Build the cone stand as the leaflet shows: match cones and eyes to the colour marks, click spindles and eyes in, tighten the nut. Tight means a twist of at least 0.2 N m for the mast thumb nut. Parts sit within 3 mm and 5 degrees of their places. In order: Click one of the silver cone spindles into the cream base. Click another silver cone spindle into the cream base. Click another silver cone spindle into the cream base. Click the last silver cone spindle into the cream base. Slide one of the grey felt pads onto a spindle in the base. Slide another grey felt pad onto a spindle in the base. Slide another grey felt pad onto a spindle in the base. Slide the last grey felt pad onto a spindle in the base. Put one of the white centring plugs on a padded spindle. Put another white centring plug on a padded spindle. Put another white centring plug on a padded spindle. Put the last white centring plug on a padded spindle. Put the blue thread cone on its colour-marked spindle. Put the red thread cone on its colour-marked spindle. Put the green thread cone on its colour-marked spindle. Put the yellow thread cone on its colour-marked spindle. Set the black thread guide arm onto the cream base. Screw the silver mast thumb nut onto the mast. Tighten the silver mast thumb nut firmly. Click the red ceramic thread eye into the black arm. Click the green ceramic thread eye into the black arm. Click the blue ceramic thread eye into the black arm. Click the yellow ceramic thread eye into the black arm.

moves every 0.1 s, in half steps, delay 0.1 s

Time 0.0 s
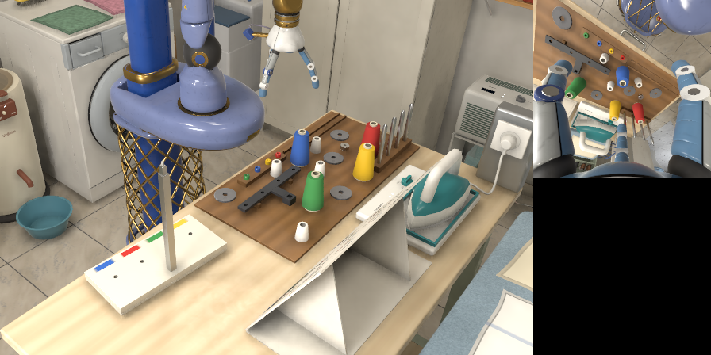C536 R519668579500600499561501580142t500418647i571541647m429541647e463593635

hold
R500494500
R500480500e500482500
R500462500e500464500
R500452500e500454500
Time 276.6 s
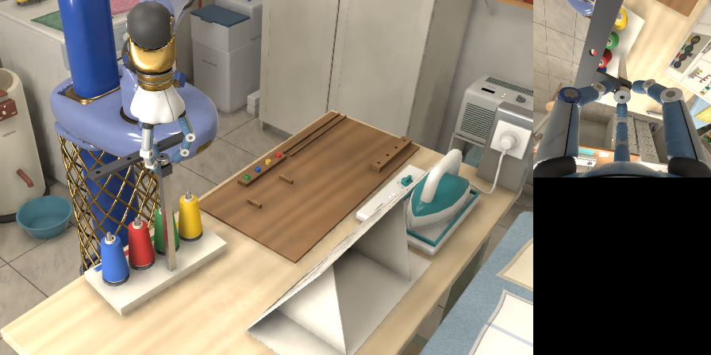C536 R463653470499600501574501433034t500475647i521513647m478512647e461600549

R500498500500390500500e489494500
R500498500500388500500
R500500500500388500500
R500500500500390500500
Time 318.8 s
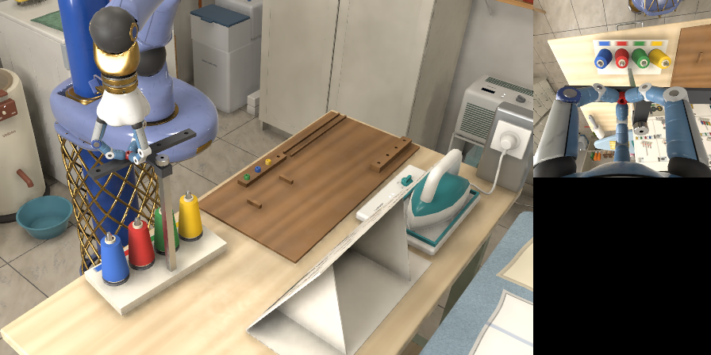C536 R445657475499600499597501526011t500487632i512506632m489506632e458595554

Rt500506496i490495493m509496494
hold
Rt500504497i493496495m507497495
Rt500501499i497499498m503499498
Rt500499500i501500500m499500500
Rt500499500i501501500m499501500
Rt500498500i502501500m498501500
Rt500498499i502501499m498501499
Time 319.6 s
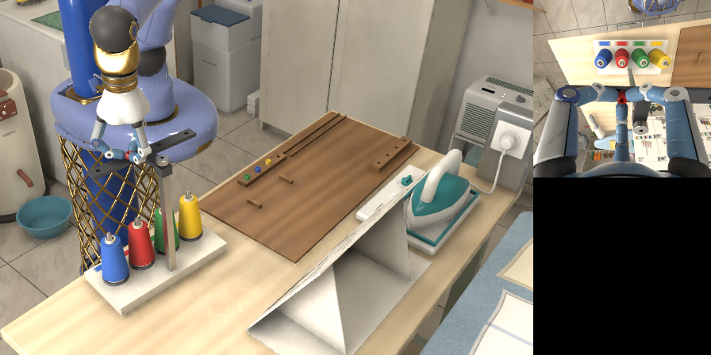C536 R445657475499600499597501526014t500485633i513507632m487507633e457595554

R500500500t500494500i505503500m495503500
Rt500494500m495504500
hold
hold
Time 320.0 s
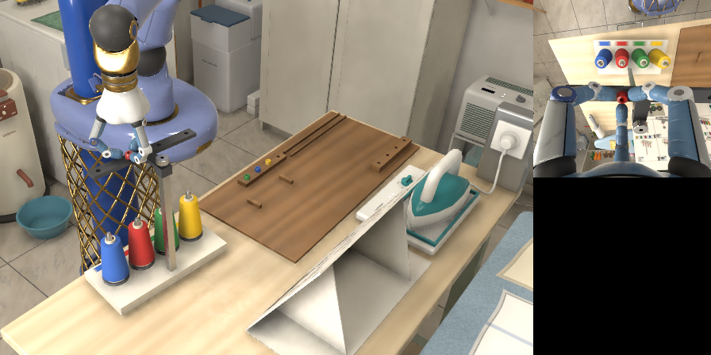C536 R445657475499600499597501526023t500480632i517509632m484509632e457595554

Ri501501500
Rm499500500
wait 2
R506480522
R514464546
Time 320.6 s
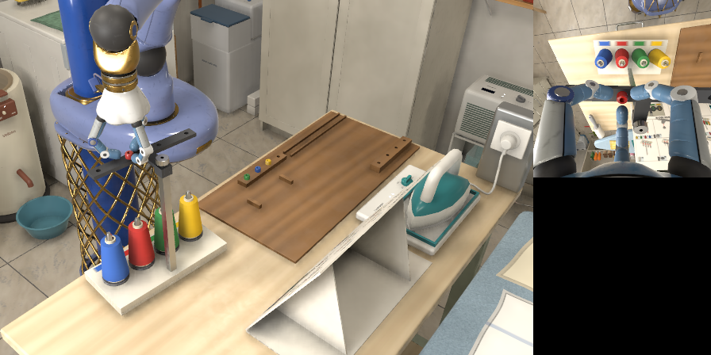C536 R445657475499600499597501526028t500478632i519511632m481511633e457595554

R523468573
R530486592
R534498604
R535500608e449454602
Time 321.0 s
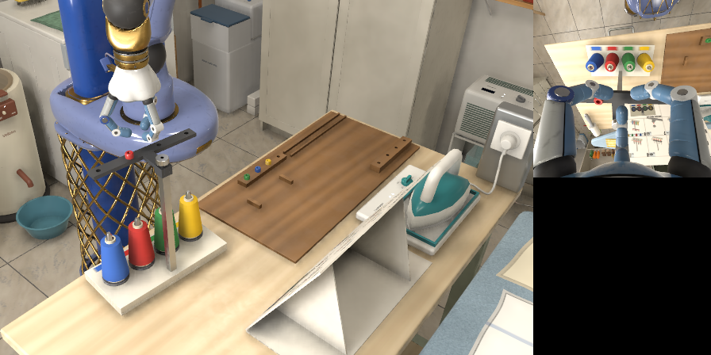C536 R449651489499600498597501526028t500478632i519511632m481511633e455587569

R533506608e427462592
R536516605
R541528598502496501500
R546540589502494501500
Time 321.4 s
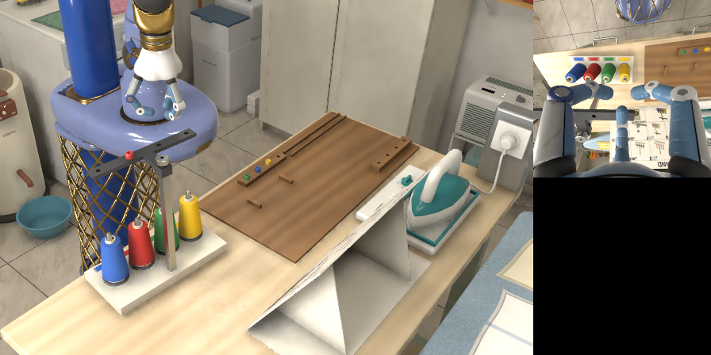C536 R457653511499600498597502526028t500478632i519511632m481511633e439578588

R553556577503490499500
R555570567503486499500
R555576556502484501500
R558578549502486501500
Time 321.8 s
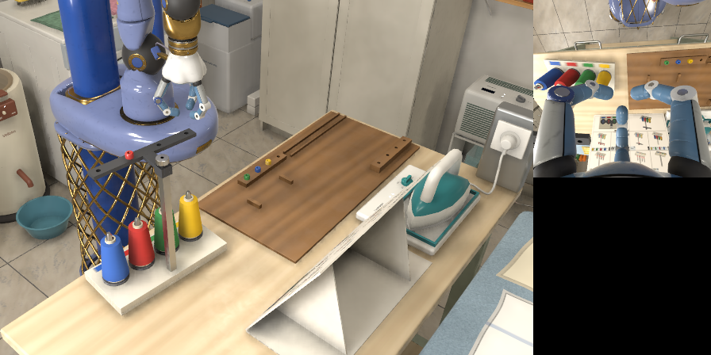C536 R467665527499600498595502532028t500478632i519511632m481511633e428578593

R557578546501486498500
R556582548501486498500
R554580547501486498500
R555582545501486498500
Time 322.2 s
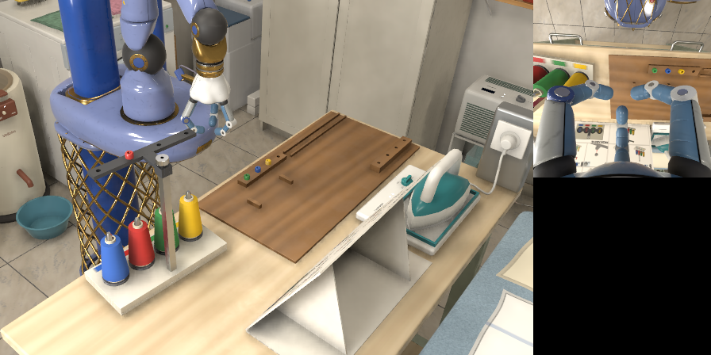C536 R479682537498600499591502542028t500478632i519511632m481511633e437578592

R558582544501486498500
R556580544501486498500
R552580542499484497500
R547580540499484497500
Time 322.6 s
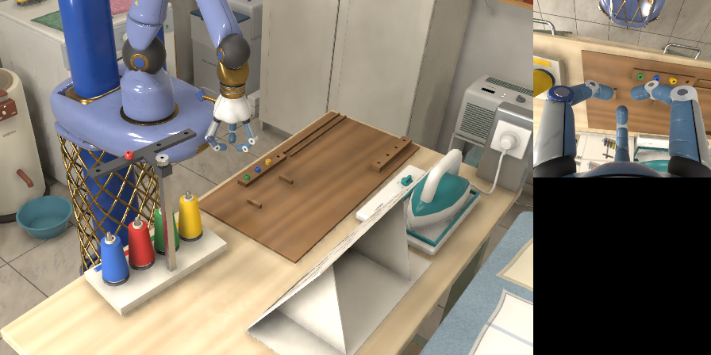C536 R490699547498600499586502551028t500478632i519511632m481511633e454581592

R536574529
R523566518501496498500e561530492
R512542507e538520496
hold
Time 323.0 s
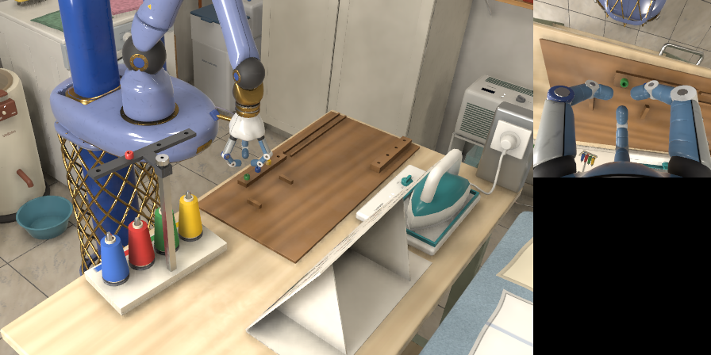C536 R498715553498600499582502557028t500478632i519511632m481511633e469587591

R500500500
hold
R500502500
R502514501
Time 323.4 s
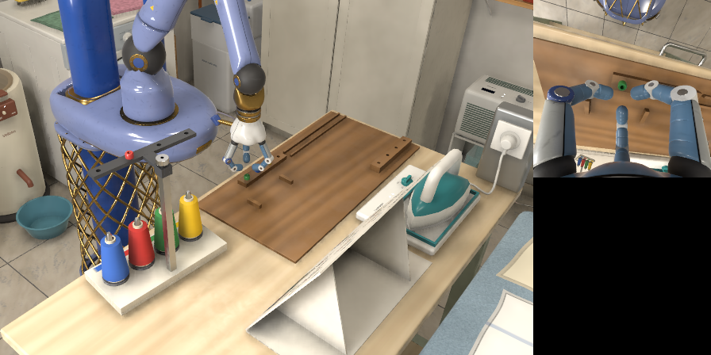C536 R498717554499600499582502558028t500478632i519511632m481511633e471588591

R500528500
R500534500
R498532499
R498524499
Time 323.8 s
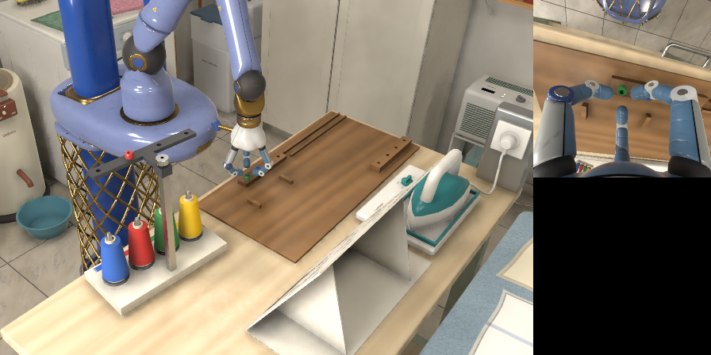C536 R499722554499600499582502558028t500478632i519511632m481511633e474590589

R500518500
hold
hold
hold
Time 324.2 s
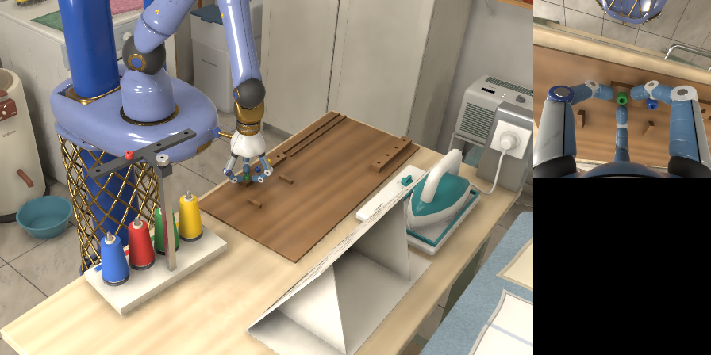C536 R498726553499600499582502558028t500478632i519511632m481511633e477592586

Rt500505500i496498500m504498500
R500500500
Rt500505500i496498500m504498500
Rt500504500i496498500m504497500
